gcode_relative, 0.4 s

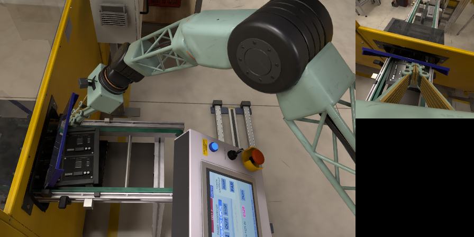R 655 863 285, -7 61 -79, 99 11 -1, 0. Camera 88 595 1171, 55 -8 -83, -3 -100 8

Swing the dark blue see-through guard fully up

G91 G1 X-4.6 Y48.7 Z19.2 A-4.6 B-0.6 C-4.1 S0.0
